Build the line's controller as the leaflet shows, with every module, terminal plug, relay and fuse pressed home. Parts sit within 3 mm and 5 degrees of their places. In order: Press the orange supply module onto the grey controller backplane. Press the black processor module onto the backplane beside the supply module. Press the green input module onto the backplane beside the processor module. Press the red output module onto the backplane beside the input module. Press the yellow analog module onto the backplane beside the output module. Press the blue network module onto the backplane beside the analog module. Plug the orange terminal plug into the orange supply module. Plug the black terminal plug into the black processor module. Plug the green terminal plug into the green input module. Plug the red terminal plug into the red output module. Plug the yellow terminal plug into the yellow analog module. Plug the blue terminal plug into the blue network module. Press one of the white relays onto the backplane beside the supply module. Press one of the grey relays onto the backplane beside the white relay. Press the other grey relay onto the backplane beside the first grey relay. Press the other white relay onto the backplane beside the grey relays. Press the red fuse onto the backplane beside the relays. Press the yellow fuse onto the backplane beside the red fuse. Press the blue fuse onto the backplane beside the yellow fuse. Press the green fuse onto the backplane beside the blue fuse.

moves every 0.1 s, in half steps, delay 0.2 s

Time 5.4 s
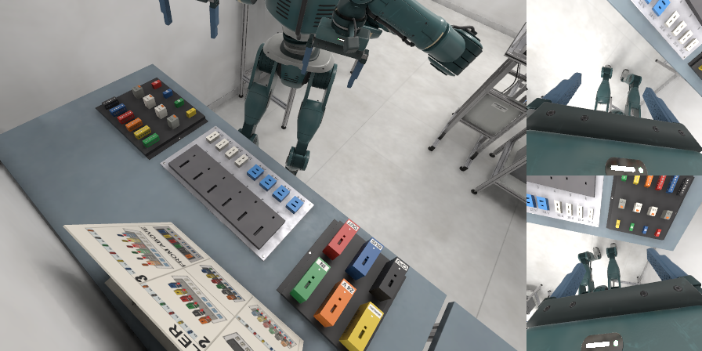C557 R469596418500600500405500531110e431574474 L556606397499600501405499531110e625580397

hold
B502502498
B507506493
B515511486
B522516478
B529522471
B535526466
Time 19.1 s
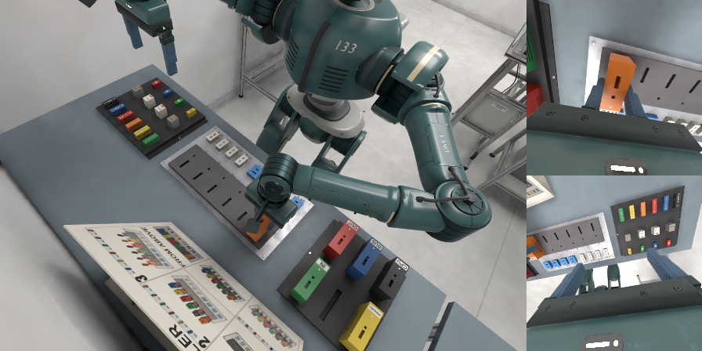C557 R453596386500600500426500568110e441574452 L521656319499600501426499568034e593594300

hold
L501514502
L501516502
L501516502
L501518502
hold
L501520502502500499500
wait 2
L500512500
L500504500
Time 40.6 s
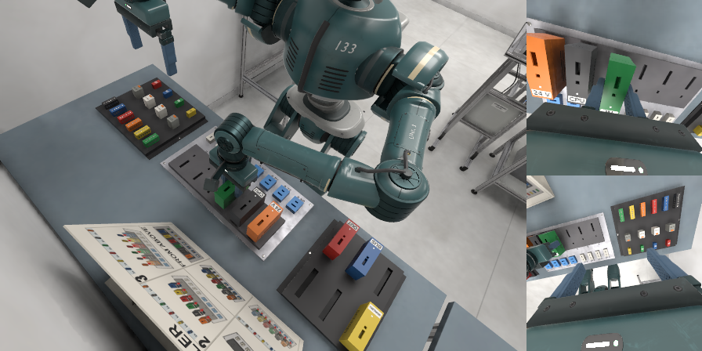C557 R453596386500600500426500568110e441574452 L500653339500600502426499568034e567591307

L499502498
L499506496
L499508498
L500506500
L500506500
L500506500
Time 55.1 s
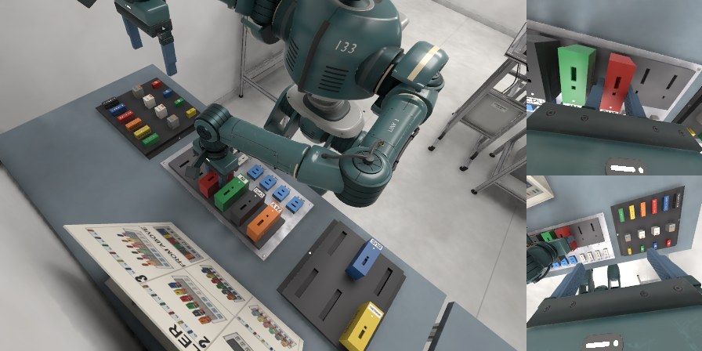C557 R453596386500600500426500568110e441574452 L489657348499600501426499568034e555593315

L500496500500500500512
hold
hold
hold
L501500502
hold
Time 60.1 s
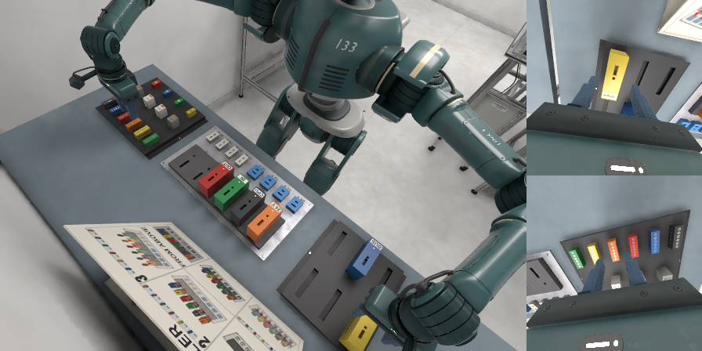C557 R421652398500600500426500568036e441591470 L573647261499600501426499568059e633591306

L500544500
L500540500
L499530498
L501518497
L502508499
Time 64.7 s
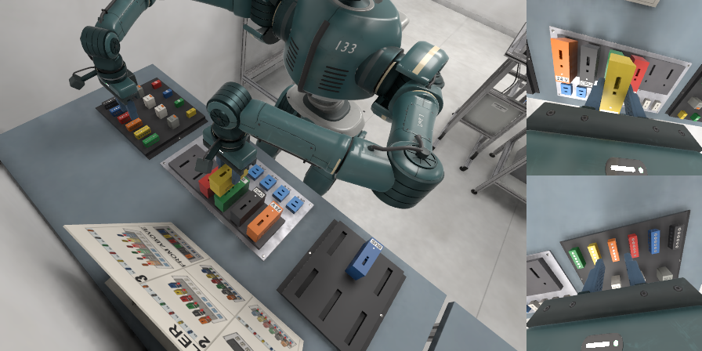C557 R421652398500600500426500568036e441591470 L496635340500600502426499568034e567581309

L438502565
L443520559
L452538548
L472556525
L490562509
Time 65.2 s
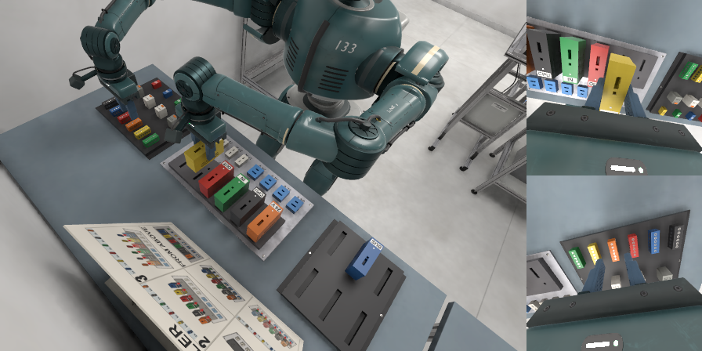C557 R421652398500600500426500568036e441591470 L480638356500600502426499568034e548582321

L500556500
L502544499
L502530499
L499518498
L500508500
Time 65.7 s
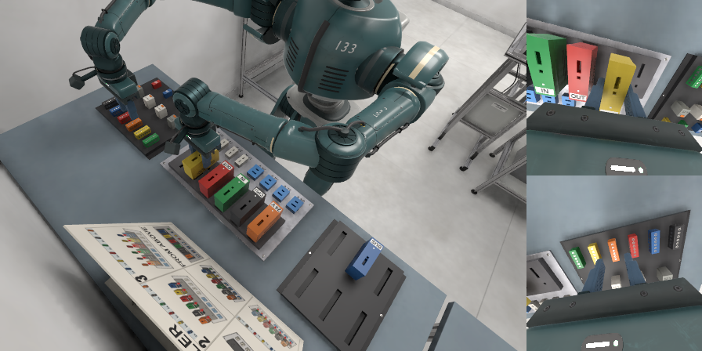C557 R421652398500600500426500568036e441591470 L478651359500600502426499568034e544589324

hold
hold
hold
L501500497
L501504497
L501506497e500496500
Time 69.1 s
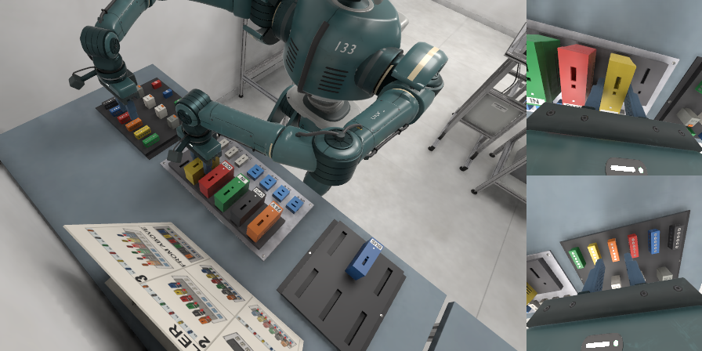C557 R421652398500600500426500568036e441592470 L478657358499600501426498568037e545592324

hold
hold
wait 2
L500492500
L500480500
L502466499
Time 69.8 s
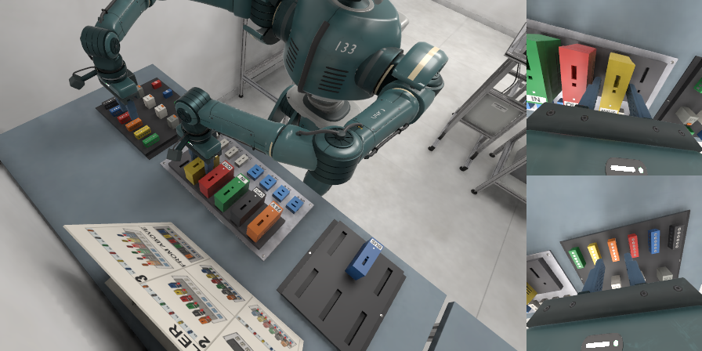C557 R421652398500600500426500568036e441592470 L478656358499600501426499568046e544591324

L505458496
L519454486
L537456476
L557472468
L570490462
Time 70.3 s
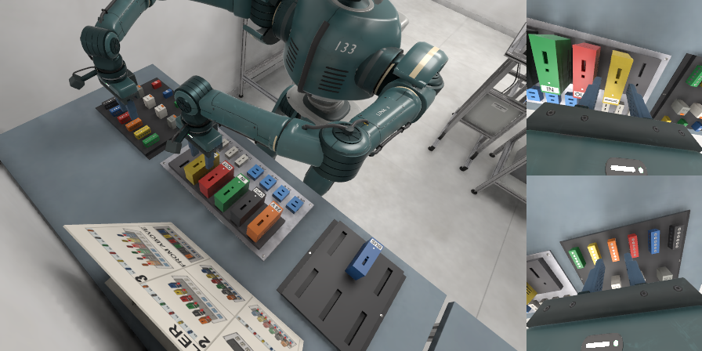C557 R421652398500600500426500568036e441592470 L480648357499600501426499568046e546587323

L577500457
L576502456
L576502456
L574502456499500498505
L575504458
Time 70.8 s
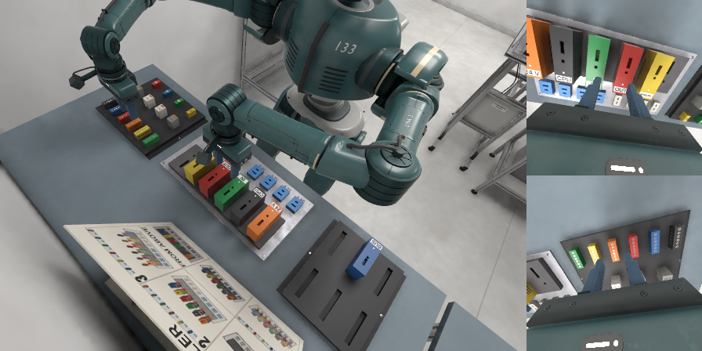C557 R421652398500600500426500568036e441592470 L498644347499600501426498568046e563584310

L579504457e583496472
L577502457
L576502456
L576502456
L576502456
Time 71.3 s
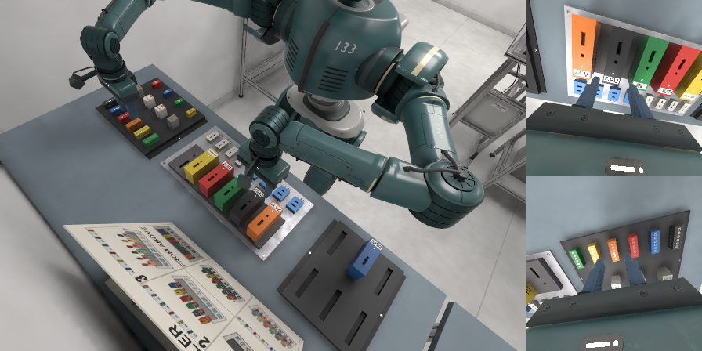C557 R421652398500600500426500568036e441592470 L518645336499600501426499568051e585584302

L574502456500500500505
L574502456500500500503
L576502456
L576502456e589502517
L577502457
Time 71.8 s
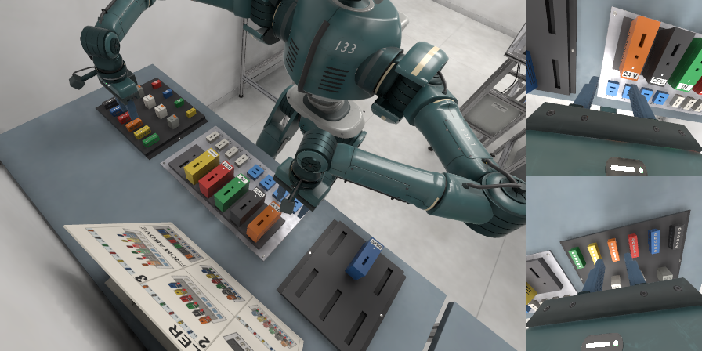C557 R421652398500600500426500568036e441592470 L538645324499600501426498568055e609586300

L575502458
L575502458
L574502456499500498505
L575504458
L575504458
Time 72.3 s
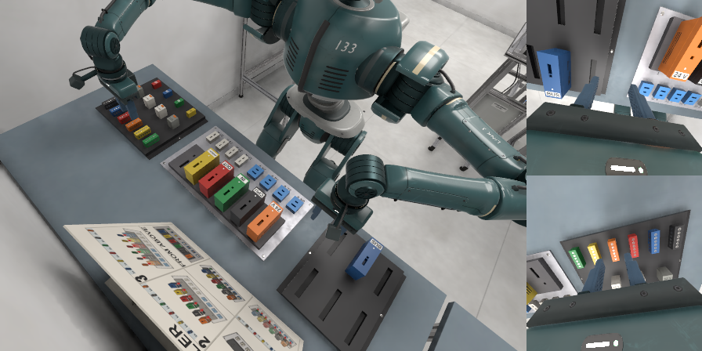C557 R421652398500600500426500568036e441591470 L558646312499600501426498568054e633589307

L567502460500500500497
L560502465
L550500472
L537500478
L523500487
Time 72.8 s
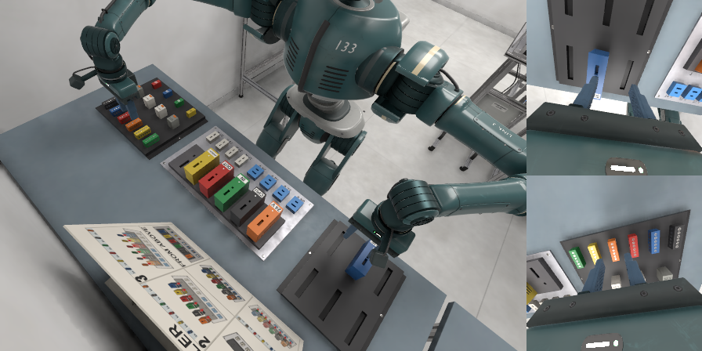C557 R421652398500600500426500568036e441591470 L577646301499600501427498568056e650592317

L514500491
L507500496
hold
hold
hold
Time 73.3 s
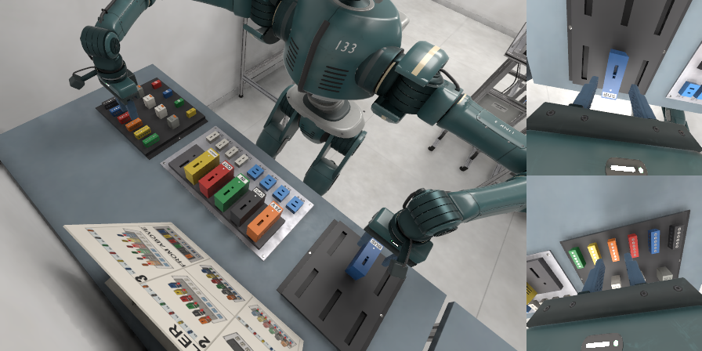C557 R421652398500600500426500568036e441591470 L583646298499600501427499568056e654592321

L500508500500500500503
L500516500500500500495
L500530500
L500540500500500500491
L502544499
L499540498
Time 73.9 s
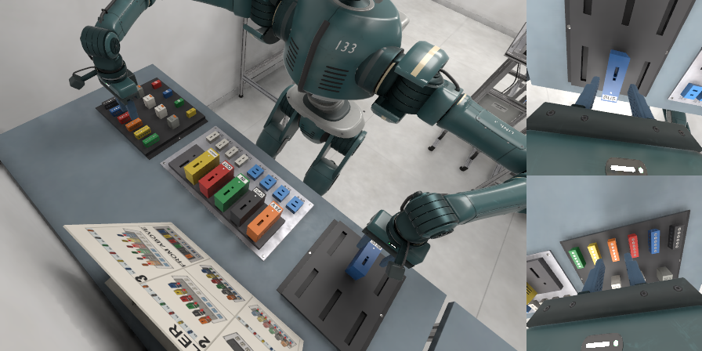C557 R421652398500600500426500568036e441591470 L583650298499600501426499568051e654593321

L499530498
L500518500
L500508500
hold
hold
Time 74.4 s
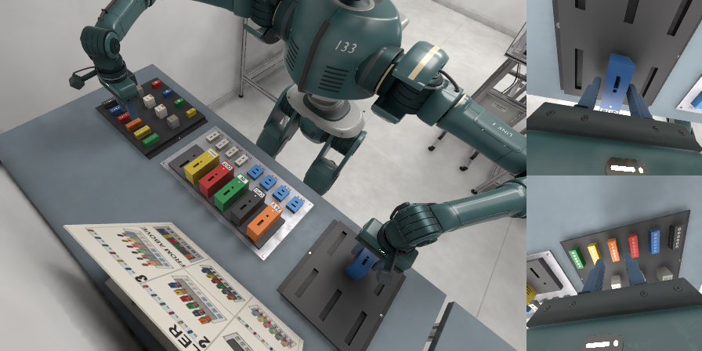C557 R421652398500600500426500568036e441591470 L583659298499600501427499568047e654593320

L500500500500500500460
L500500500500500500460
L500500500500500500460
L500500500500500500462
hold
hold
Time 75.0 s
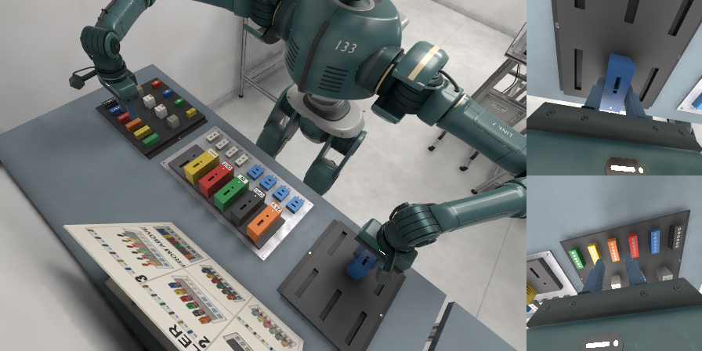C557 R421652398500600500426500568036e441591470 L583659298499600501427499568034e654593320

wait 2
L500494500
L500486500
L498474501
L498462501
L500446500
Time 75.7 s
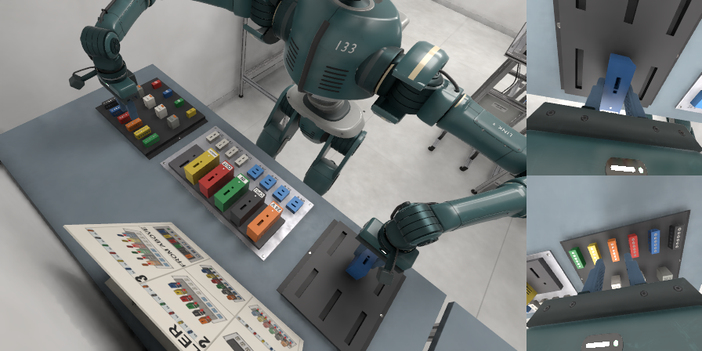C557 R421652398500600500426500568036e441591470 L583657298499600501427499568034e654593320

L500434500
L493424504
L485422511
L460442525
L437470538
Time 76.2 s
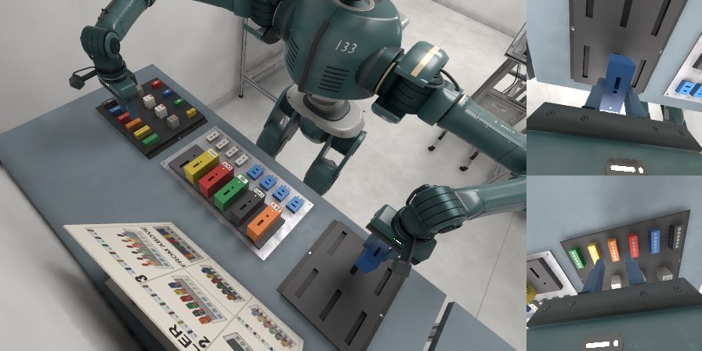C557 R421652398500600500426500568036e441591470 L582641298499600501426499568034e654592320

L424490544
L421496548e433474458
L421498549
L421498549
L422500547
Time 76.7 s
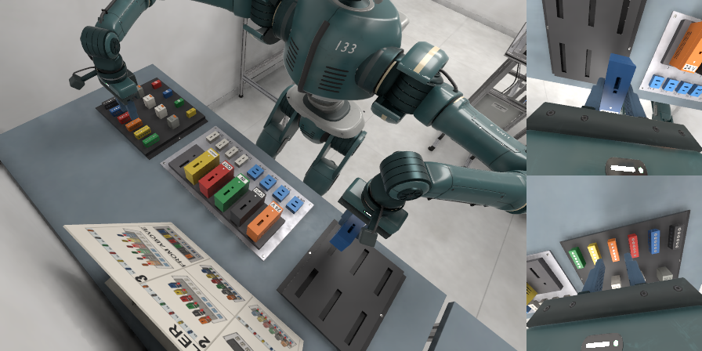C557 R421652398500600500426500568036e441592470 L564635309500600501427499568034e641588311

L422498545
L422498545e411478477
L422500547
L422498547
L422498547
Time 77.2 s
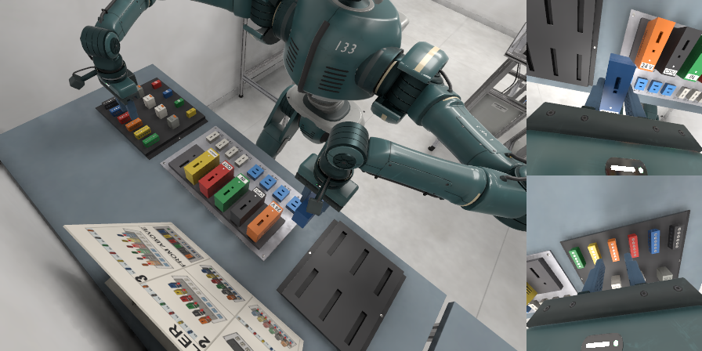C557 R421652398500600500426500568036e441592470 L544635322500600501426499568034e618583302

L422500547
L421500548
L422498547e408486514
L422498547
L422498547
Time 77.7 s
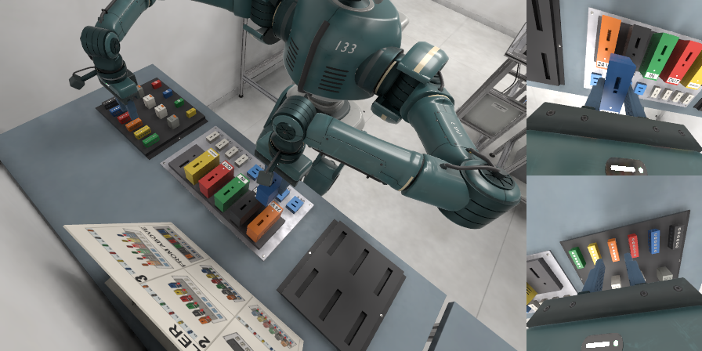C557 R421652398500600500426500568036e441592470 L523635334500600501427499568034e592580301

L422500547
L424500546
L422500547
L422500547
L421500548
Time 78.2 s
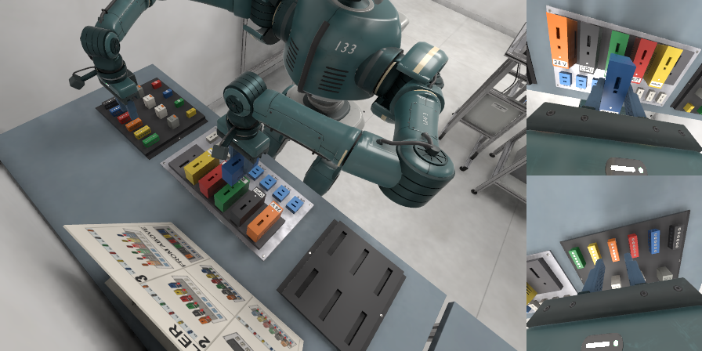C557 R421652398500600500426500568036e441592470 L502635347500600501426499568034e569578308

L421500548
L421498548e430496559
L422498547
L422502547
L431522542
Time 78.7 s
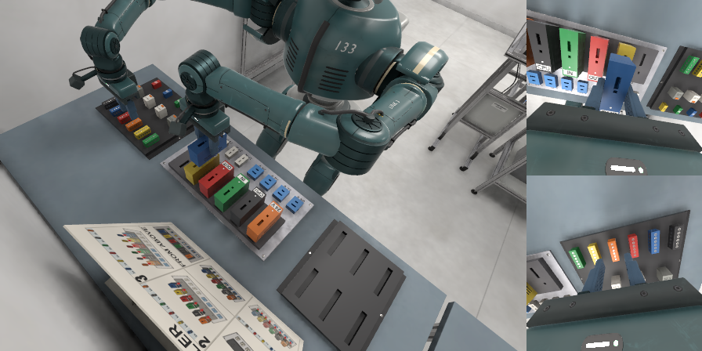C557 R421652398500600500426500568036e441592470 L481635360500600501426499568034e549579322

L444540534
L469558520
L489562505
L499558498
L501544497
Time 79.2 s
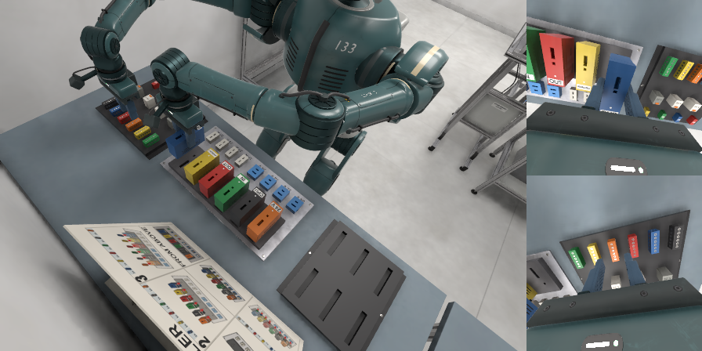C557 R421652398500600500426500568036e441591470 L468644369500600501426499568034e535584337

L501530497
L500516500
L500506500
hold
hold
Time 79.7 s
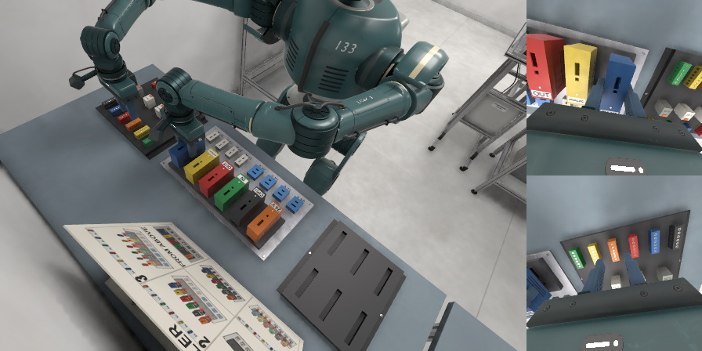C557 R421652398500600500426500568036e441591470 L468653368499600501427499568034e535589337

L499504498
L501506496
L501508497
L500506500
L501506502
L500506500
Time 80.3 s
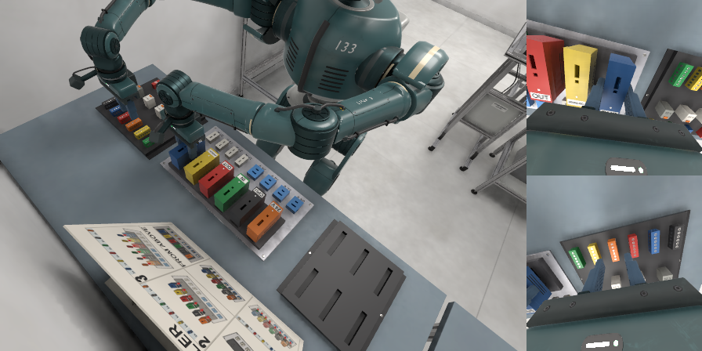C557 R421652398500600500426500568036e441591470 L468654368499600501427499568034e535590336

L500506500
L500508500
L500510500
L500510500
L500512500
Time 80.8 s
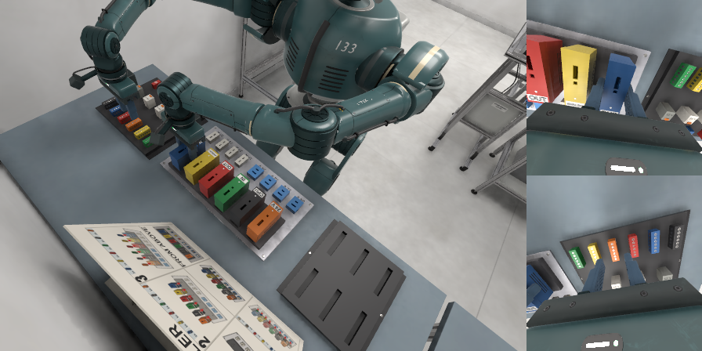C557 R421652398500600500426500568036e441591470 L468656368499600501427499568034e535591337

L500514500
L500514500
L500516500
L500518500
L500520500
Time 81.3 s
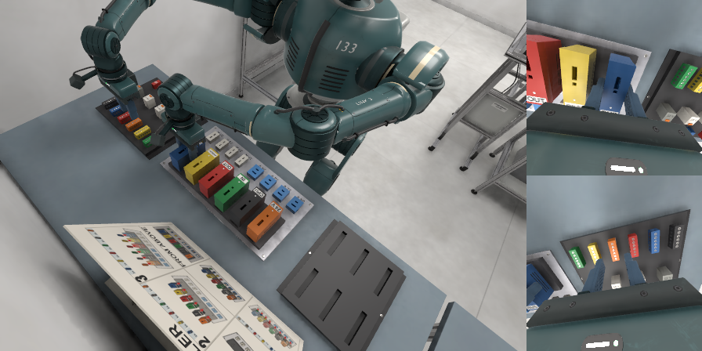C557 R422652398500600500426500568036e441591470 L468656368499600501426499568034e535591337

L500520500
L500518500
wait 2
L500512500
L500504500
L500500500
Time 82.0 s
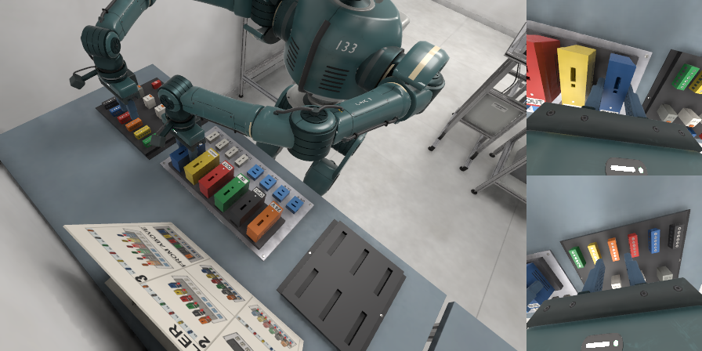C557 R422652398500600500426500568036e441591470 L468657368499600501426499568034e535592337

L500496500
L500494500
hold
hold
L500494500500500500514
L500494500500500500512
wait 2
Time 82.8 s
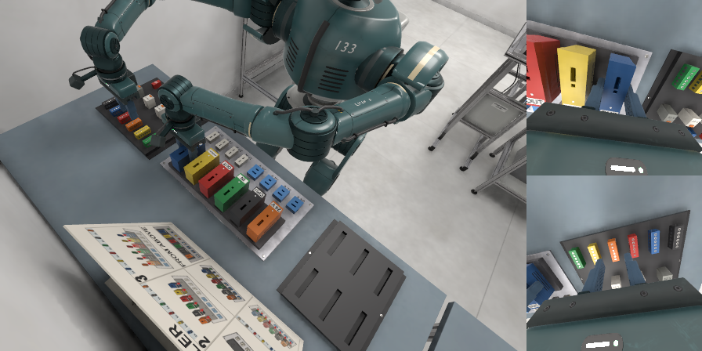C557 R421652398500600500426500568036e441591470 L467657368499600501426499568037e535592337

hold
L501502502
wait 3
L500492500
L500480500501500502500
L499466498
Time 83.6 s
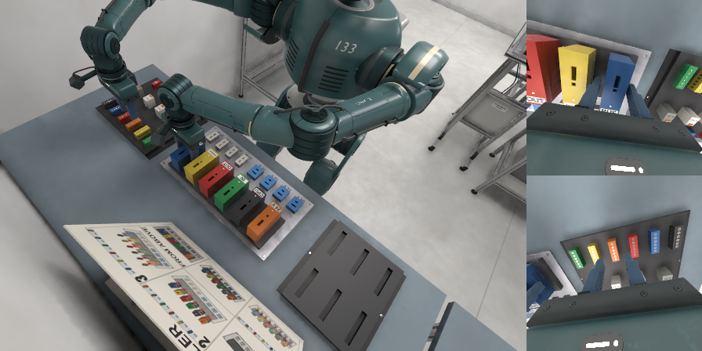C557 R421652398500600500426500568036e441591470 L468657368499600501426499568046e535591337

L501456497501498504500
L512446490502498506500
L526446477500498506500
L545464461500500508500
L561486452500500508500
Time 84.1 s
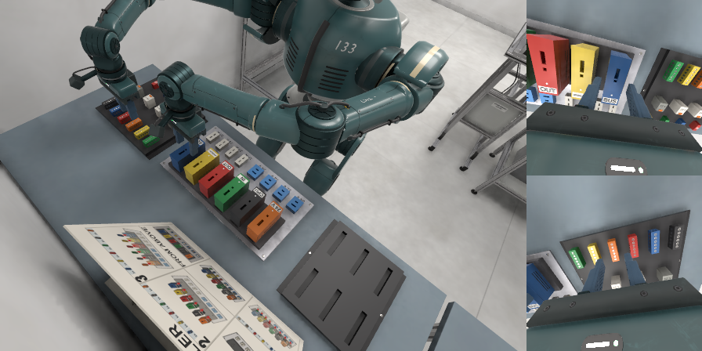C557 R421652398500600500426500568036e441591470 L468647367496600502426496567046e537586334

L569498445502500508500
L569500445502498506500
L569500445500498506500
L567500446500500508500
L569502445502500508500e588496452
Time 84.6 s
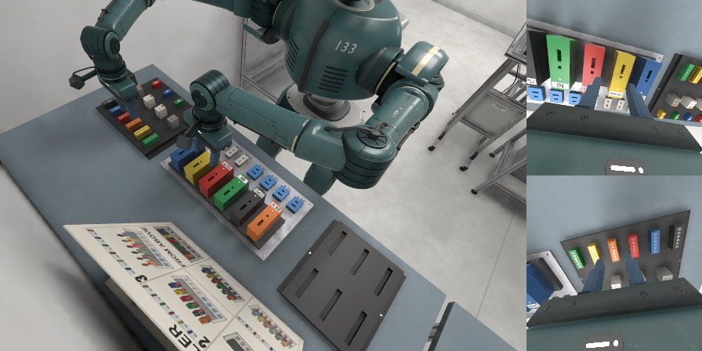C557 R421652398500600500426500568036e441591470 L484642355489599503426490567046e554583316

L569502445502498506500
L567500446500498506500
L566500444500500508500
L568500443500500508500
L569500445500498508500
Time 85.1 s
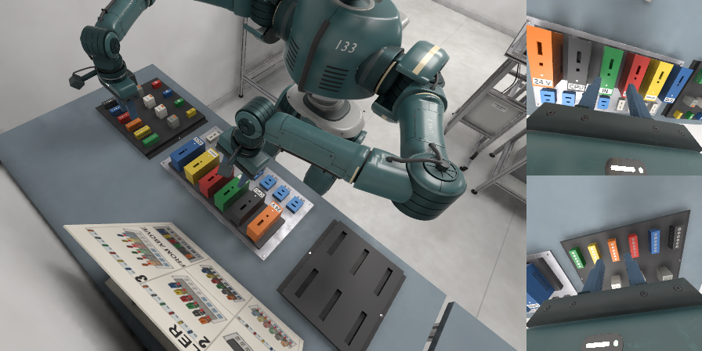C557 R421652398500600500426500568036e441591470 L502642340481598503426484566046e578582304

L569500445500498506500
L566500444500500506500
L566500444502500508500
L567500446502498508500
L569500445500498508500
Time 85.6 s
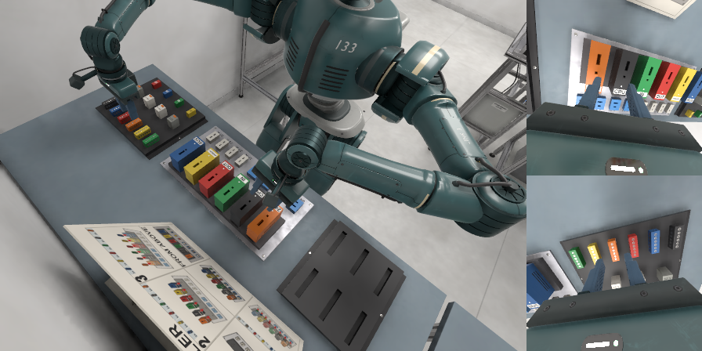C557 R421652398500600500426500568036e441591470 L520642325474596503428478565046e605586300

L571502445500500506500
L570504443500500506500
L567508446500498508500
L566516448500498508500
L564526451500500508500
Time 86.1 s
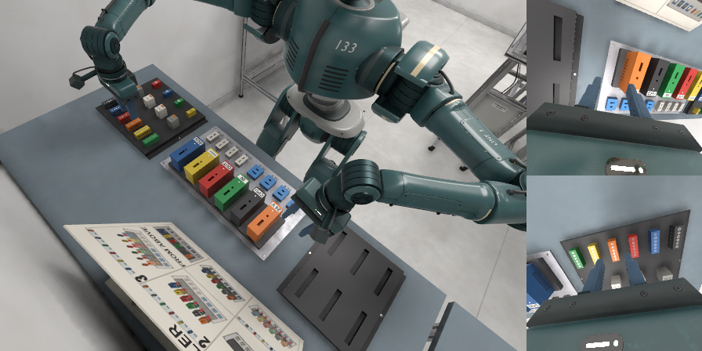C557 R421652398500600500426500568036e441591470 L538643311466594504429472565046e631590306

L557532455500500506500
L549532462502498506500
L539526469501498504500
L530518476499500504500
L521514485
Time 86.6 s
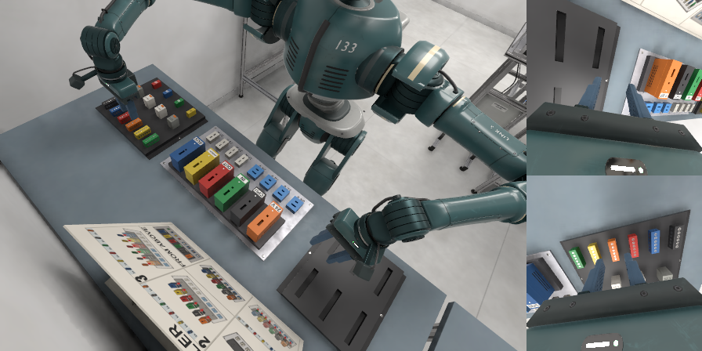C557 R421652398500600500426500568036e441591470 L554649298460591505431466564046e648593315

L512510492
L505504494
hold
hold
hold
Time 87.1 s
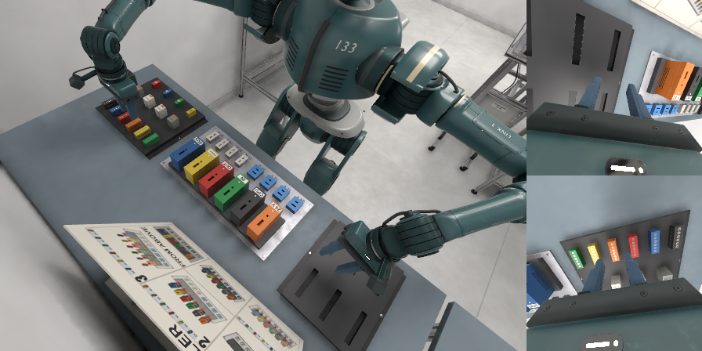C557 R421652398500600500426500568036e441591470 L559653294458591504431465564046e651593318

hold
R500506500
R500514500500500500497
R499524498500500500507
R499530498
R499534498
R499534498500500500496
